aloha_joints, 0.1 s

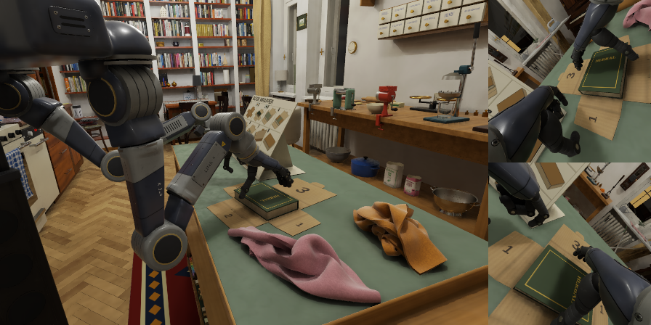R joints 86 9 -65 126 2 -93 11, 382 -337 41, 0 0 -100, 88 -48 0, 96, tips 14 -26 114, 21 120 115, 4 121 116, -12 121 113, -28 116 94. L joints -45 47 16 64 17 -77 -41, 481 -210 49, 3 -12 -99, -28 95 -13, 37, tips 15 -11 113, 15 -83 114, 7 -44 74, -10 -40 66, -21 -39 59. Torso joints 535. Base. Camera -268 -640 368, 83 46 -32, 48 -88 -4
[-0.793, 0.821, 0.274, 1.119, 0.303, -1.339, -0.723, 0.39, 0.015, -0.011, 0.113, 0.015, -0.083, 0.114, 0.007, -0.044, 0.074, -0.010, -0.040, 0.066, -0.021, -0.039, 0.059, 1.493, 0.158, -1.133, 2.200, 0.036, -1.632, 0.191, 1.00, 0.014, -0.026, 0.114, 0.021, 0.120, 0.115, 0.004, 0.121, 0.116, -0.012, 0.121, 0.113, -0.028, 0.116, 0.094, 0.535, 0.000, 0.000, 0.000]

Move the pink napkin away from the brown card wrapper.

[-0.792, 0.821, 0.274, 1.120, 0.303, -1.340, -0.723, 0.39, 0.015, -0.010, 0.113, 0.015, -0.083, 0.114, 0.006, -0.044, 0.074, -0.010, -0.040, 0.067, -0.021, -0.039, 0.059, 1.481, 0.292, -1.054, 2.231, 0.212, -1.709, 0.188, 1.00, 0.015, -0.027, 0.114, 0.021, 0.120, 0.115, 0.004, 0.121, 0.116, -0.012, 0.120, 0.113, -0.029, 0.117, 0.092, 0.535, 0.000, 0.000, 0.000]
